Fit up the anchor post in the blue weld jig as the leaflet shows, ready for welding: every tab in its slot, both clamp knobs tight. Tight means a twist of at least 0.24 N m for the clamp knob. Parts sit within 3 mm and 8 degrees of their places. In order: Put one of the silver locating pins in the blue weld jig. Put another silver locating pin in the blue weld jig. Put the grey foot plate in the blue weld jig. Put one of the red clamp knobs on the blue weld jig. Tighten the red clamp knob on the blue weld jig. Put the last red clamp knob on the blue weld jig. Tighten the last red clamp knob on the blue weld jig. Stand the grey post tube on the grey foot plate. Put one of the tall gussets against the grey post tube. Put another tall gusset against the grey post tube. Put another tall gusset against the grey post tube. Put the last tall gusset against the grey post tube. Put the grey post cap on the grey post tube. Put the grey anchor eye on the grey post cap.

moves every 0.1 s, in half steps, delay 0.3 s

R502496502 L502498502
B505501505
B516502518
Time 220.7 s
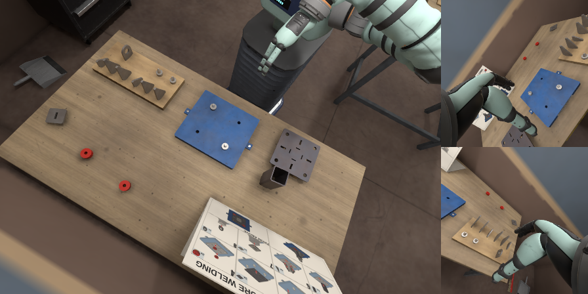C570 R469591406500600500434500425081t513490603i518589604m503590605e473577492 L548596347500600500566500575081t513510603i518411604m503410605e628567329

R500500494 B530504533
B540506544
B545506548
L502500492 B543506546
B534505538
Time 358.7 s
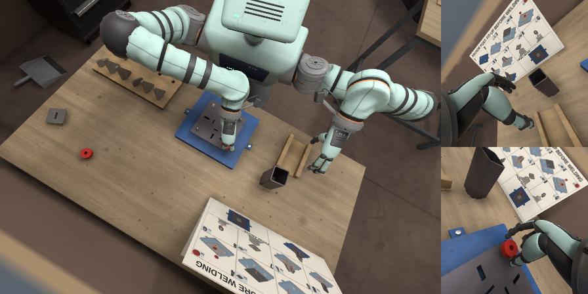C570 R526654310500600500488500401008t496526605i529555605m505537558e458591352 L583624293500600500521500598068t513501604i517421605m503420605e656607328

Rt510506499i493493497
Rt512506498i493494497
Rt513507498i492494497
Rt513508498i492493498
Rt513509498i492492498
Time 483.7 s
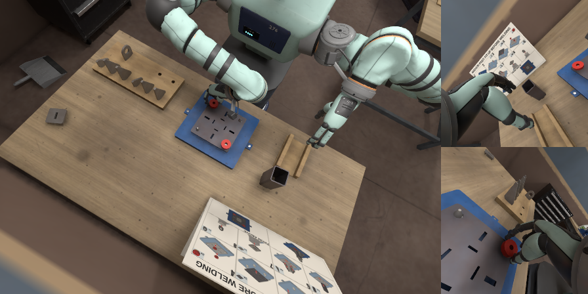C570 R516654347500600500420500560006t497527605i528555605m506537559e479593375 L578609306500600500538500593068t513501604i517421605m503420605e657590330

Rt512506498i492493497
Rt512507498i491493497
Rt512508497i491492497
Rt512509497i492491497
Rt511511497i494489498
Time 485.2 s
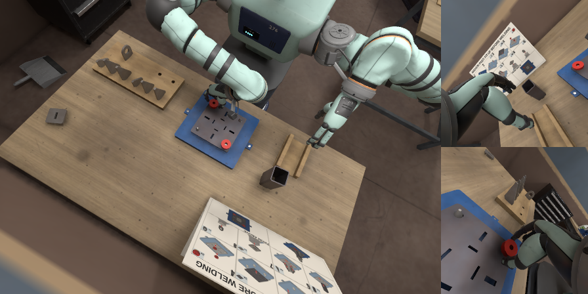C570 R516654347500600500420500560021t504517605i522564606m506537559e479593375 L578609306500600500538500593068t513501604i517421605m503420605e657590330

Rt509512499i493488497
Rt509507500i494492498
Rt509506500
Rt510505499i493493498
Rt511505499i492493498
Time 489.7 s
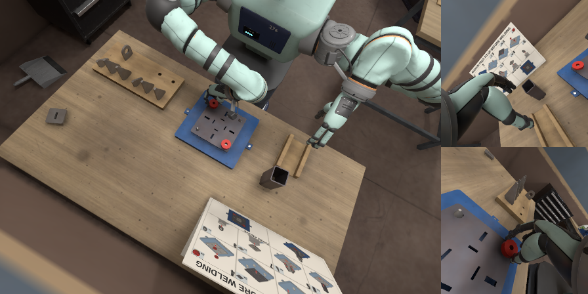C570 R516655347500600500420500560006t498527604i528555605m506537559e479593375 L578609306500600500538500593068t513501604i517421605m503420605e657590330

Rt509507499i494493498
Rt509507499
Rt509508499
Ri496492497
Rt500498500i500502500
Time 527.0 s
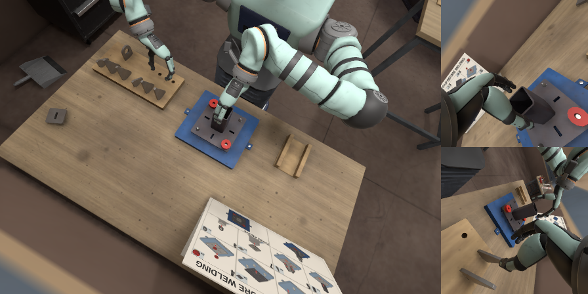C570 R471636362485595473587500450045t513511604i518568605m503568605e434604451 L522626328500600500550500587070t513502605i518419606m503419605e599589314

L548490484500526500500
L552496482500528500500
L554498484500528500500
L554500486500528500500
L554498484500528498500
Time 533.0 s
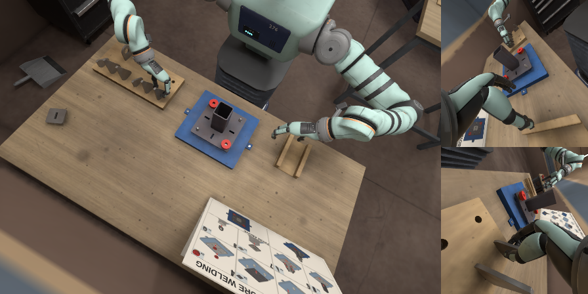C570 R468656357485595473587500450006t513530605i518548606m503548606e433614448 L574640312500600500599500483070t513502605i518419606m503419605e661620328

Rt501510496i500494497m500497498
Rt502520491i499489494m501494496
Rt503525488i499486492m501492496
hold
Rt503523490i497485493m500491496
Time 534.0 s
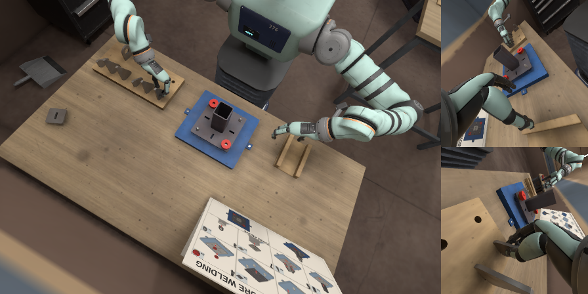C570 R468656356485595473587500450000t513532604i523544605m503546605e433614448 L574640312500600500599500483070t513502605i518419606m503419605e661620328

R504454504
R506450504
R508450502502500500500t506524489i501486494 L502498502
R518460498m500493497
R530470496
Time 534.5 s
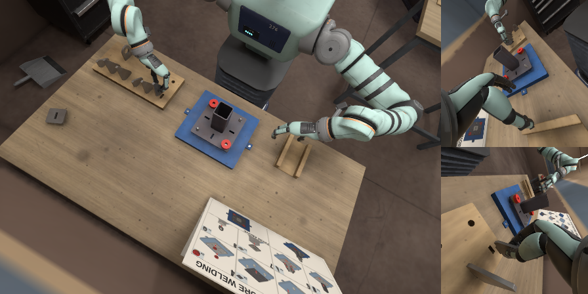C570 R469647357485595473587500450000t512532604i514545605m504545605e433610448 L574640312500600500599500483070t513502605i518419606m503419605e661620328

R542480498i495485492
R552490498
R554494496m501491495
R554496494
R554494494
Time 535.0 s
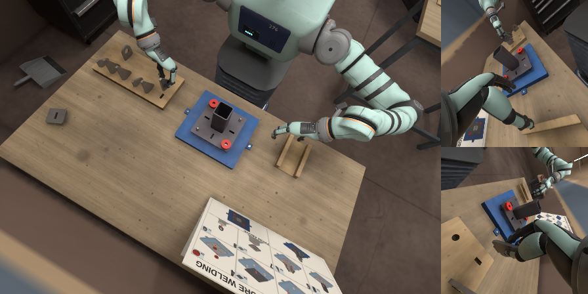C570 R478641356484595474587500450000t514532604i520544605m503546605e433609442 L574640312500600500599500483070t513502605i518419606m503419605e661620328

R556492494498498500500i498485493m501493496
R554494494
R554494496
R554494496
R556494496e512498450
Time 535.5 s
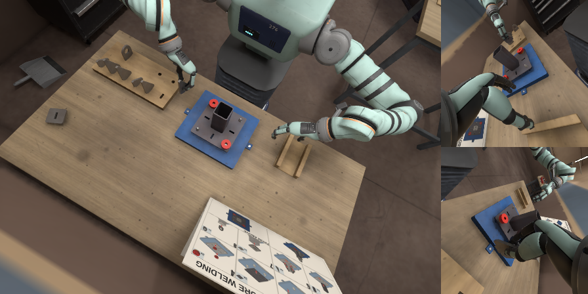C570 R493640354484595473587501451000t514532604i518545605m503545605e434611431 L574640312500600500599500483070t513502605i518419606m503419605e661620328

R554494494e514496450
R554494494
R554494496t502524489
R552494496
R552496490
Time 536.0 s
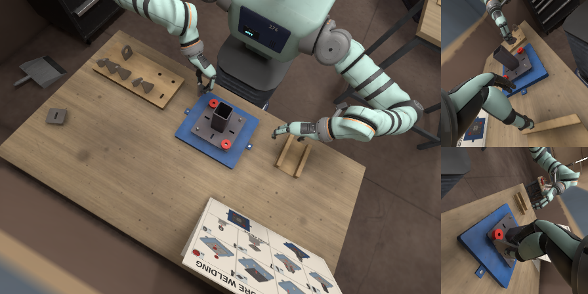C570 R508639351484595473587501451000t514532604i518546605m503545605e437610417 L574640312500600500599500483070t513502605i518419606m503419605e661620328

R552500486
R550502480
R546506474
R540510474
R532514476
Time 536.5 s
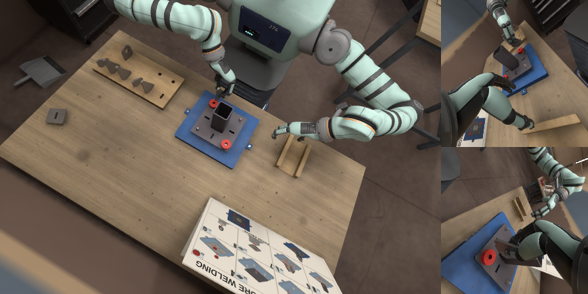C570 R522640347484595473587501451000t514533604i518546605m503545605e444610402 L574640312500600500599500483070t513502605i518419606m503419605e661620328

R516524482e514512482
R502530488
R496526492
R496516496
R498506500t501523489
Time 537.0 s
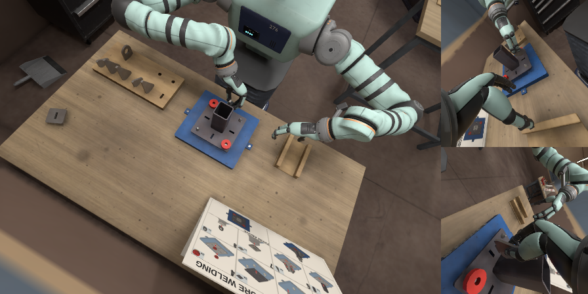C570 R529646341484595473587501451000t514533604i518546605m503545605e450613394 L574640312500600500599500483070t513502605i518419606m503419605e661620328

hold
hold
hold
hold
R498496504
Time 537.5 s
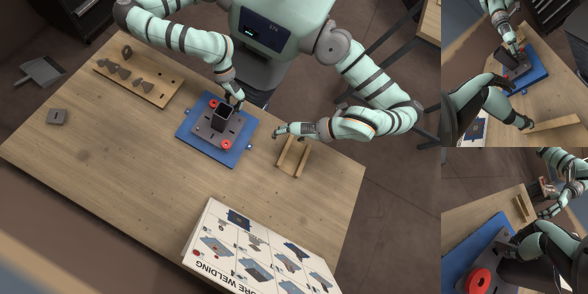C570 R529649340484595473587500451000t513533604i518546605m503545605e450615394 L574640312500600500599500483070t513502605i518419606m503419605e661620328

R496496504
hold
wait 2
R498498502500496500500
R496500500500486502500
R496502500500484504500
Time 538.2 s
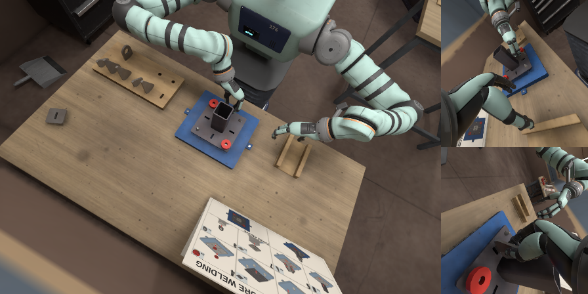C570 R528649340485595473587500451000t513533604i518546605m503545605e449615395 L574640312500600500599500483070t513502605i518419606m503419605e661620328

R496504500
hold
R498498502
hold
hold
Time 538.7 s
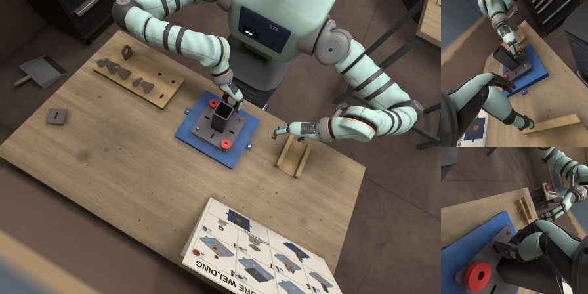C570 R527650339485595472591502458000t513533604i518546605m503545605e449616395 L574640312500600500599500483070t513502605i518419606m503419605e661620328

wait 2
R498498502
R498500502t500523488
R500500502
R500500502
hold
R498502504
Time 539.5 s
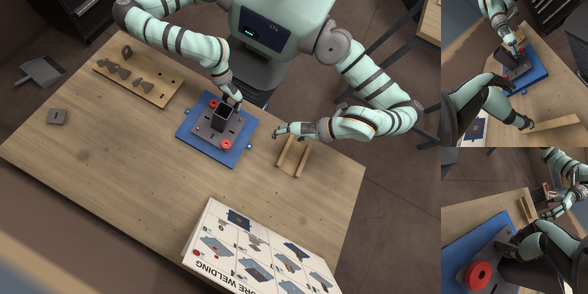C570 R527650339485595472591502458000t513533604i518546605m503545605e449616395 L574640312500600500599500483070t513502605i518419606m503419605e661620328

R498504504
R498496502
hold
hold
hold
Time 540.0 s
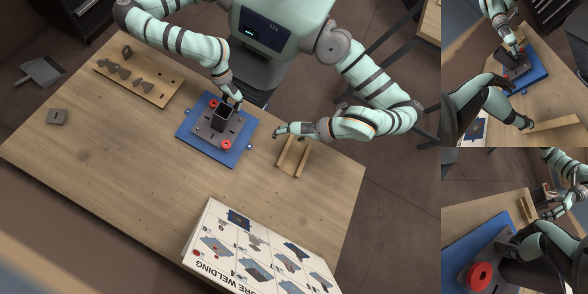C570 R527651339485595472591502458000t512533604i518546605m502546605e449616395 L574640312500600500599500483070t513502605i518419606m503419605e661620328

hold
Rt502522490i499484492m502491496
R498496502498502496500
R498496504492506490500
R496494506488508486500i501485493m500493496
hold
R500496502498502496500
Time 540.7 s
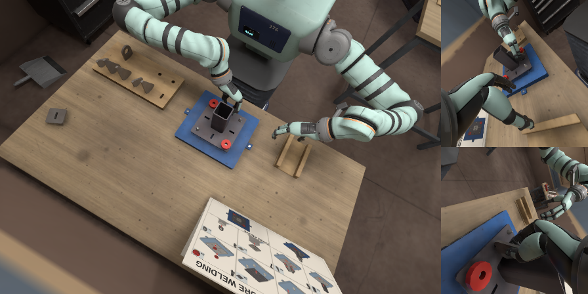C570 R527650339487595471590499457000t512533604i515545605m504546605e448618397 L574640312500600500599500483070t513502605i518419606m503419605e661620328

hold
hold
hold
hold
R500498502
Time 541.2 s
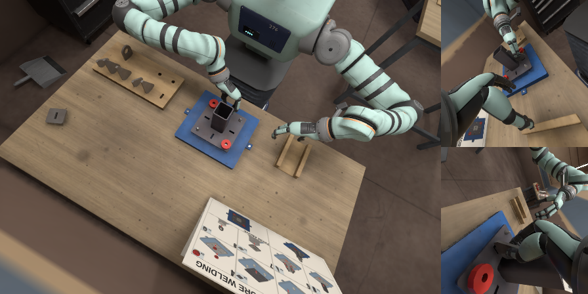C570 R527650339491594467588492454000t511533604i516545605m504546605e447620398 L574640312500600500599500483070t513502605i518419606m503419605e661620328

R500500502
R500502502
R498502502
R498502502t504523489
R498504502
R498496502
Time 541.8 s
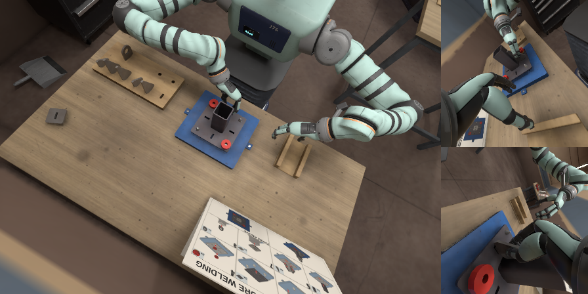C570 R527651339491594467589492454000t511533604i516545605m504546605e447621399 L574640312500600500599500483070t513502605i518419606m503419605e661620328

hold
hold
R500498502
hold
hold
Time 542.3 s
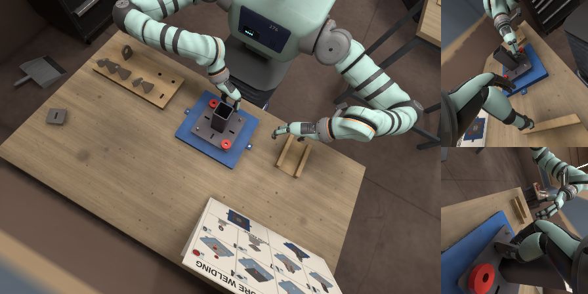C570 R527651339491594467588492454000t512533604i516545605m504546605e447621399 L574640312500600500599500483070t513502605i518419606m503419605e661620328

hold
R500498504
hold
R500498504
hold
R500500504
R500502504
hold
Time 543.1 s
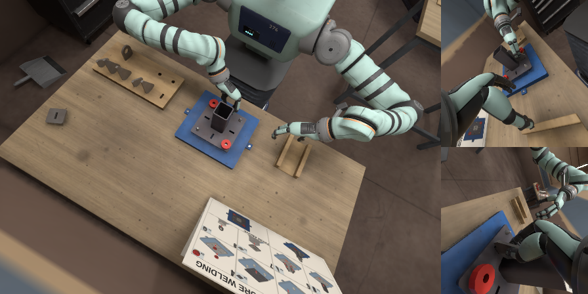C570 R527651340491594467588492454000t512533604i516545605m504546605e447621399 L574640312500600500599500483070t513502605i518419606m503419605e661620328

R498504502
R498496502
hold
R500498500
hold
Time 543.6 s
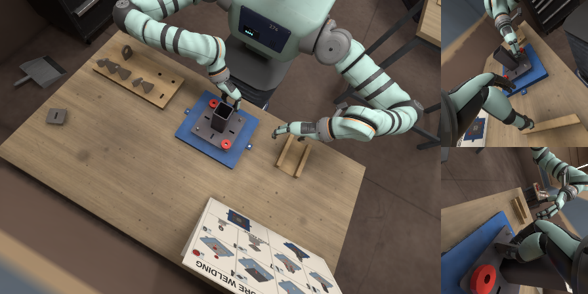C570 R527651340491594467589492454000t511533604i516545605m504546605e447621399 L574640312500600500599500483070t513502605i518419606m503419605e661620328

hold
hold
hold
R500498504
hold
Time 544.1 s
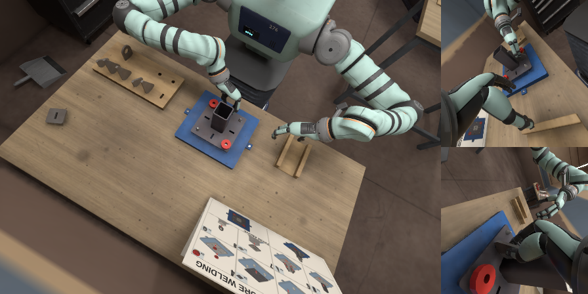C570 R527651340491594467588492454000t512533604i516545605m504546605e447621399 L574640312500600500599500483070t513502605i518419606m503419605e661620328

R500500504t505523490
hold
R500500502
R500500502
R500500504
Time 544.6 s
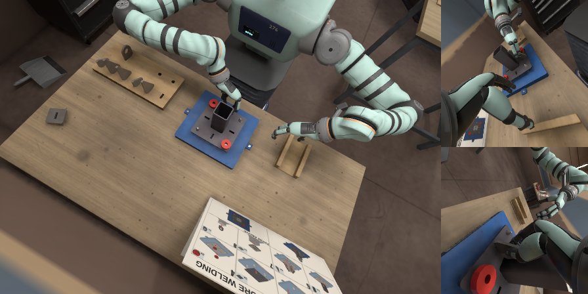C570 R527652340491594467588492454000t512533604i516545605m504546605e447622399 L574640312500600500599500483070t513502605i518419606m503419605e661620328

R500500504
hold
R500502504
hold
hold
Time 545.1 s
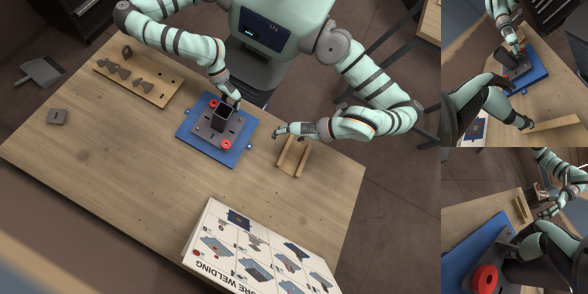C570 R527652340491594467588492454000t512533604i516545605m504546605e447622399 L574640312500600500599500483070t513502605i518419606m503419605e661620328

hold
R500502502
R500504502
R498506502
hold
R498506502
hold
R498508502
hold
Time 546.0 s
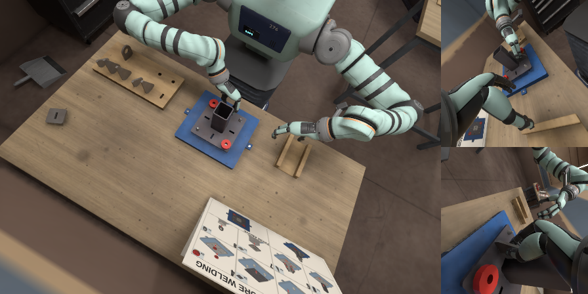C570 R527652340491594467589492454000t511533604i516546605m504546605e447622399 L574640312500600500599500483070t513502605i518419606m503419605e661620328

hold
R498498502
hold
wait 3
R500500502
R500496502t506523490i501484493
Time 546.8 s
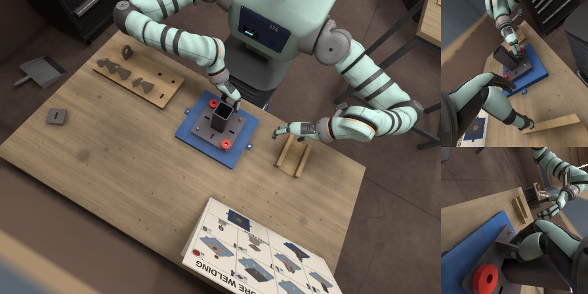C570 R527652340491594467589492454000t512533604i516546605m504546605e447622399 L574640312500600500599500483070t513502605i518419606m503419605e661620328

hold
hold
hold
Rt503514494i502488495m500495498
R500498502t501502499i501498499m500499499
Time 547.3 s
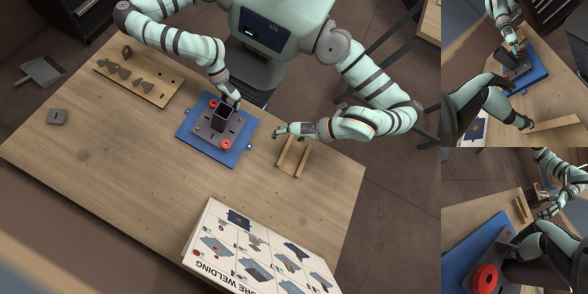C570 R527652340491594467589492454000t512533604i515546605m504546605e447622399 L574640312500600500599500483070t513502605i518419606m503419605e661620328

Rt500499500i499501500m500501500
Rt500499500i499502500m500502500
Rt500499500i499502500m500502500
Rt500498500i499502500m500503500
Rt500492500i500507500m500507500
Rt501492500i501508500m500508500
hold
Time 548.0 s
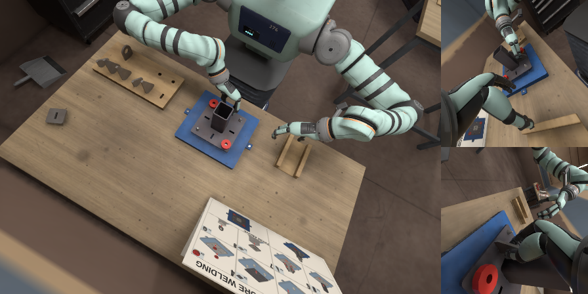C570 R527652340491594467588492454007t512529604i514549605m504549605e447622399 L574640312500600500599500483070t513502605i518419606m503419605e661620328

Ri502503500
Ri502501500
hold
hold
hold
R504490508
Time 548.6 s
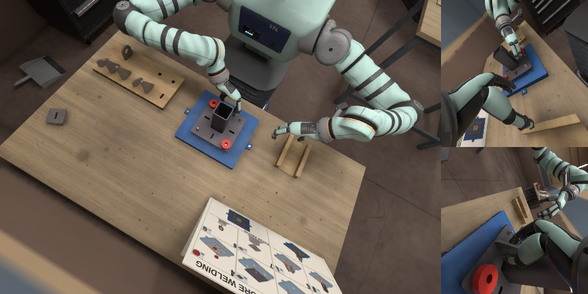C570 R527652340491594467588492454022t513522604i517556605m504557605e447622399 L574640312500600500599500483070t513502605i518419606m503419605e661620328

R506478514
R506462522
R502450532500498500500
R480452536502500502500
R458460534504502504500
R442466534506504506500
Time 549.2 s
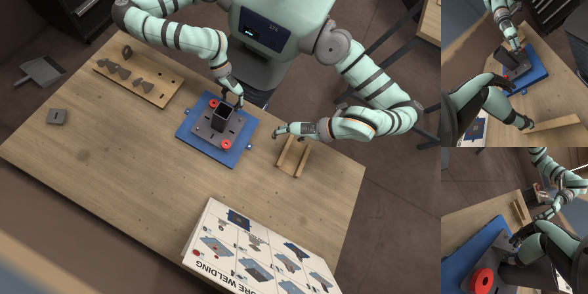C570 R528645344492594467589492455022t513522604i517556605m504557605e446618399 L574640312500600500599500483070t513502605i518419606m503419605e661620328

R434472536506504506500e466472564
R430478534506504506500e466476572
R426482530e474482574
R422486520504502504500
R420494514
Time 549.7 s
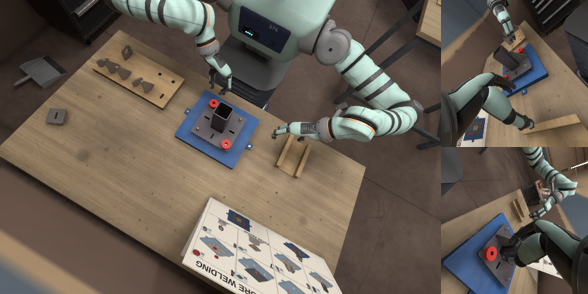C570 R513637353486595471587498452022t513522604i517556605m504557605e438610414 L574640312500600500599500483070t513502605i518419606m503419605e661620328

R420498510
R420498508500500500500
R420496510
R420496512
R422498512
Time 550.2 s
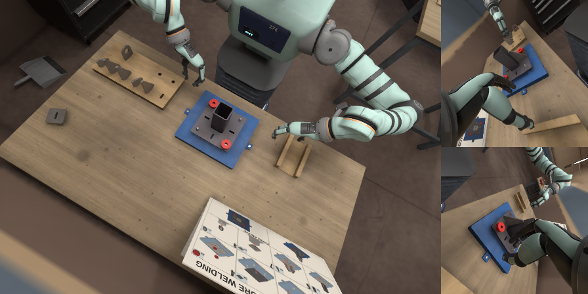C570 R489635357485595473587500451022t513522604i517556605m504557605e433608435 L574640312500600500599500483070t513502605i518419606m503419605e661620328

R422498510
R424502510
R428508510
R440522514
R456534516
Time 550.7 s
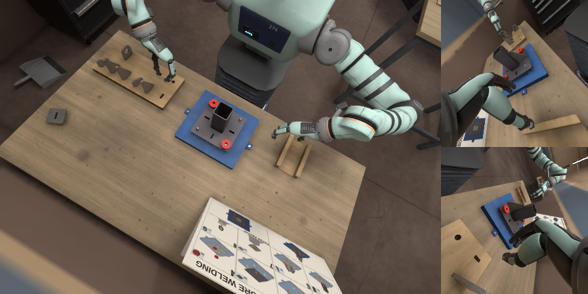C570 R469636359485595473587500451022t513522604i517556605m504557605e433606449 L574640312500600500599500483070t513502605i518419606m503419605e661620328

R470530516
R482522512
R494510506
hold
hold
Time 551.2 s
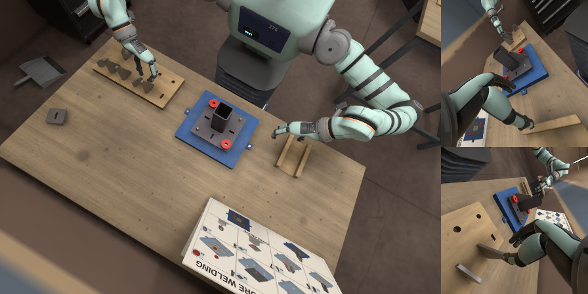C570 R457643363485595473587500451022t513522604i517556605m504557605e434606456 L574640312500600500599500483070t513502605i518419606m503419605e661620328

hold
hold
R502498502
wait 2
R502498502
R502502502
R502506502
R502508504
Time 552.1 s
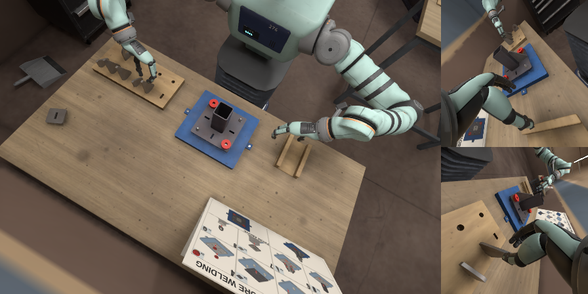C570 R457644363485595473587500451022t513522604i517556605m504557605e434607456 L574640312500600500599500483070t513502605i518419606m503419605e661620328

R502508504
R502508502
R502508502
R502508502
R502508502
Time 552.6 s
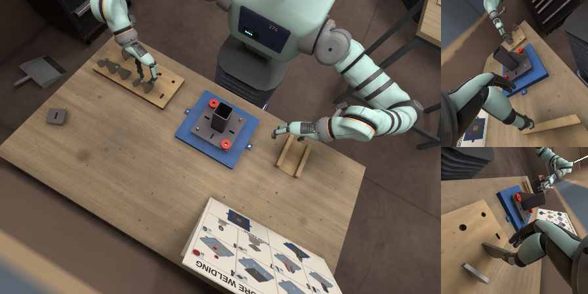C570 R458647363485595473587500451022t513522604i517556605m504557605e434607456 L574640312500600500599500483070t513502605i518419606m503419605e661620328

R502508502
R502508504
R502508504
R500508502500502500500
R500510502
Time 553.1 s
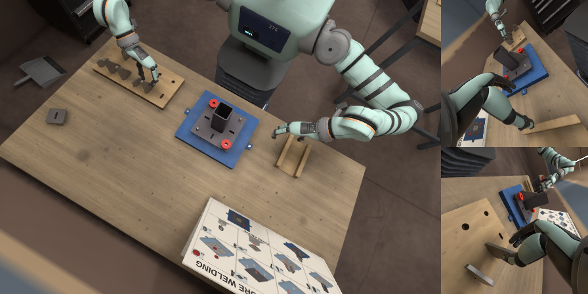C570 R458650363485595473587500451022t513522604i517556605m504557605e434608456 L574640312500600500599500483070t513502605i518419606m503419605e661620328

R502510502
R502508502
R500508502
R500510502
R502508502
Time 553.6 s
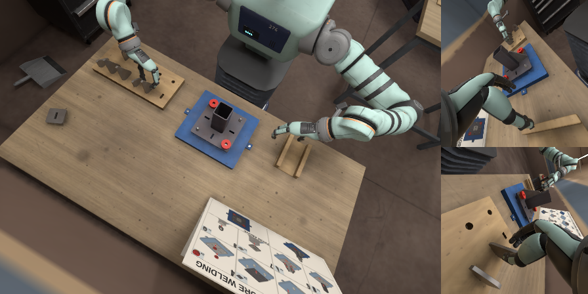C570 R458653363485595473587500450022t513522604i517556605m504557605e434609456 L574640312500600500599500483070t513502605i518419606m503419605e661620328

R502508502
R502508504
R500504504
R500500502
hold
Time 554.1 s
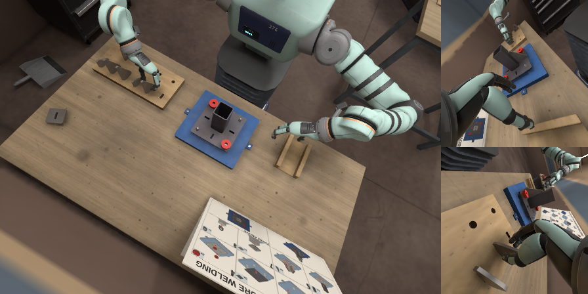C570 R458656363484595473587500450022t513522604i517556605m504557605e434610456 L574640312500600500599500483070t513502605i518419606m503419605e661620328

hold
Rt500504500i500497500m500497500
Rt500505500i500495500m500495500
Rt500505500
Rt500504500i500495500m500495500
Rt500504500i500495500m500495500
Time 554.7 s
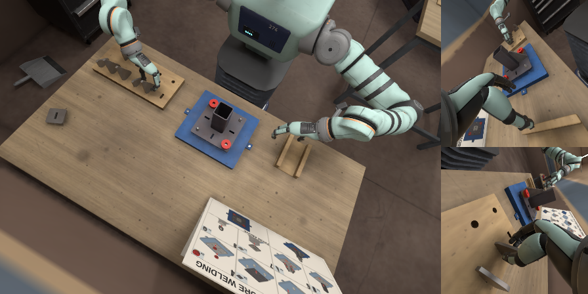C570 R458657363484595473587500450017t513525604i517554605m504554605e434611456 L574640312500600500599500483070t513502605i518419606m503419605e661620328

Rt500504500i500495500m500495500
Rt500505500i500494500m500495500
Rt500505500i500494500m500495500
Rt500501500i500496500m500499500
Rt501510496i500494497m500497498
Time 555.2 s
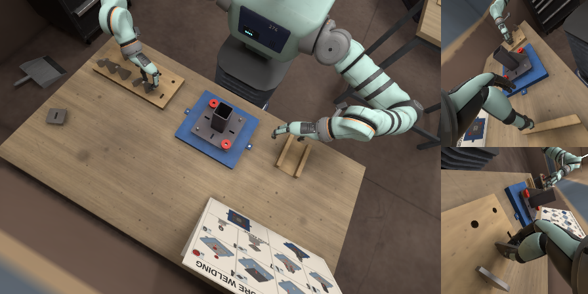C570 R458657363484595473587500450005t513530605i517547606m504547606e434611456 L574640312500600500599500483070t513502605i518419606m503419605e661620328

Rt502520491i499489494m500495496
Rt503525488i499486492m500493496
hold
Ri500484492m500492496
Rt502522490i500483492
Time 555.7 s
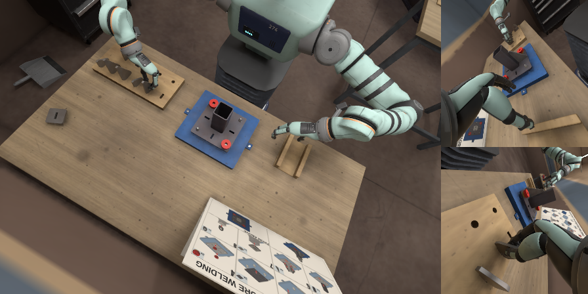C570 R458657363484595473587500450001t513533604i517546605m504546605e434611456 L574640312500600500599500483070t513502605i518419606m503419605e661620328

L502498502
hold
R502494502
R502486502
R502478500
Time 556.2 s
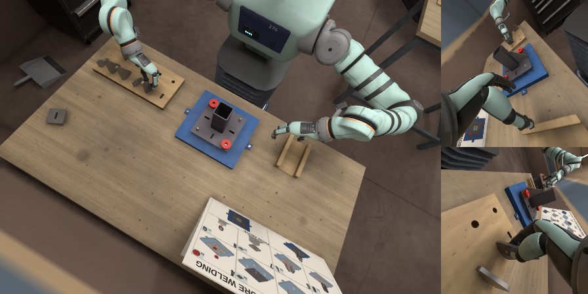C570 R458657363484595473587500450000t513533604i516546605m503546605e434611456 L574640312500600500599500483070t513502605i518419606m503419605e661620328

R506470498500498500500
R512464494500494500500
R522464490500488500500
R530468486500482500500
R534468484500480500500
